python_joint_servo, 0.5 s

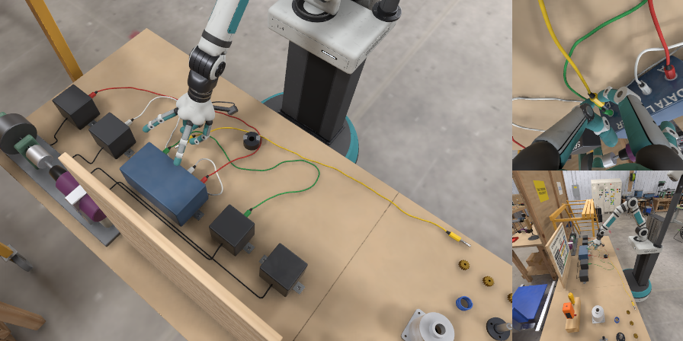R joints 1 23 115 -9 20 16, 629 -21 59, 37 -6 -93, 92 -14 37, 158, tips 0 28 100, 12 -3 145, 69 96 129, -69 95 130, -12 -4 146. Torso joints 673. Base. Camera 1000 504 1008, -38 -29 -88, -63 78 1
arm.servo_j([0.013, 0.408, 2.003, -0.162, 0.354, 0.285])
arm.gripper.move(0.158)
arm.move_thumb(0.000, 0.028, 0.100)
arm.move_index(0.012, -0.003, 0.145)
arm.move_middle(0.069, 0.096, 0.129)
arm.move_ring(-0.069, 0.095, 0.130)
arm.move_little(-0.012, -0.004, 0.146)
torso.move(0.673)
base.move(0.000, 0.000, 0.000)

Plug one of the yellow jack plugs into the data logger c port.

arm.servo_j([0.006, 0.458, 1.959, 0.006, 0.341, -0.004])
arm.move_index(0.006, -0.003, 0.142)
arm.move_middle(0.069, 0.095, 0.130)
arm.move_ring(-0.069, 0.094, 0.129)
arm.move_little(-0.005, -0.004, 0.142)
